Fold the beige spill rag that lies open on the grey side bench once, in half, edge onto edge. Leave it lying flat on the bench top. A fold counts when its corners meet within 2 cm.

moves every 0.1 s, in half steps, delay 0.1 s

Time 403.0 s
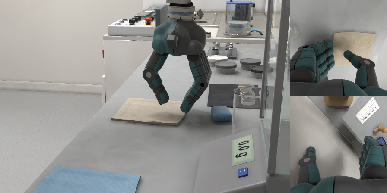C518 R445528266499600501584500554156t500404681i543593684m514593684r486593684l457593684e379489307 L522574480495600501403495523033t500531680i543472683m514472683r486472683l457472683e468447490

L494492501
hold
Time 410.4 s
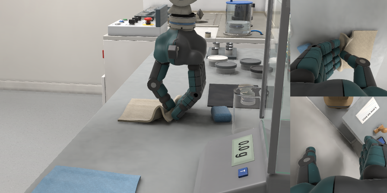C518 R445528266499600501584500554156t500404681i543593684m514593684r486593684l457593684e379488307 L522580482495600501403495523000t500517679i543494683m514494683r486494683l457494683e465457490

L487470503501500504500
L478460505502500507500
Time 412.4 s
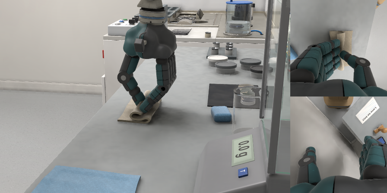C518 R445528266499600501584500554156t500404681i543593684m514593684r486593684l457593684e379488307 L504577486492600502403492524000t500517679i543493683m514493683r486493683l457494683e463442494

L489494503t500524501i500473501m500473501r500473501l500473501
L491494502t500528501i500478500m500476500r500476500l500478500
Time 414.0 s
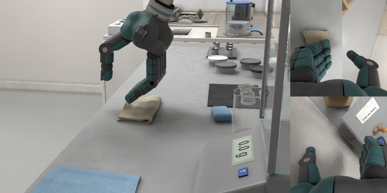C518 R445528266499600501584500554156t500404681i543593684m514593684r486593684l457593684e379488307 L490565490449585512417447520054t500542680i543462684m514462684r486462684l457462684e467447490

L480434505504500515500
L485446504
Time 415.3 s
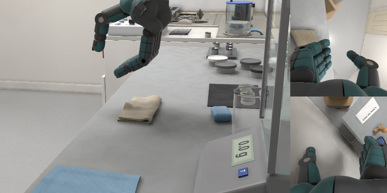C518 R445528266499600501584500554156t500404681i543593684m514593684r486593684l457593684e379488307 L486551491441579515423439518054t500542680i543462684m514462684r486462684l457462684e473433485

L496494501
hold
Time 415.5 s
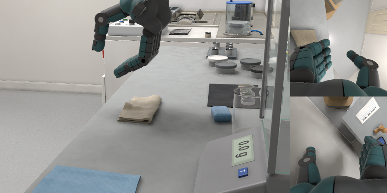C518 R445528266499600501584500554156t500404681i543593684m514593684r486593684l457593684e379488307 L486551491441579515423439518054t500542680i543462684m514462684r486462684l457462684e473433485

hold
hold
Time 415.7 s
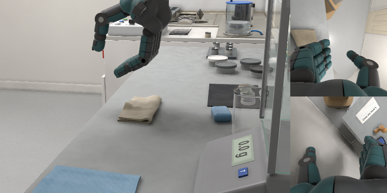C518 R445528266499600501584500554156t500404681i543593684m514593684r486593684l457593684e379488307 L486551491441579515423439518054t500542680i543462684m514462684r486462684l457462684e473433485

hold
hold
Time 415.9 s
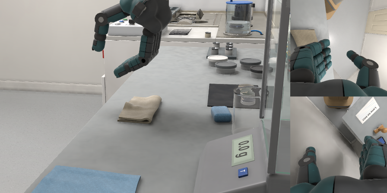C518 R445528266499600501584500554156t500404681i543593684m514593684r486593684l457593684e379488307 L486551491441579515423439518054t500542680i543462684m514462684r486462684l457462684e473433485

hold
hold
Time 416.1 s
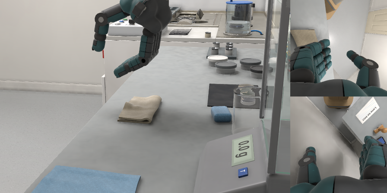C518 R445528266499600501584500554156t500404681i543593684m514593684r486593684l457593684e379488307 L486551491441579515423439518054t500542680i543462684m514462684r486462684l457462684e473433485

done
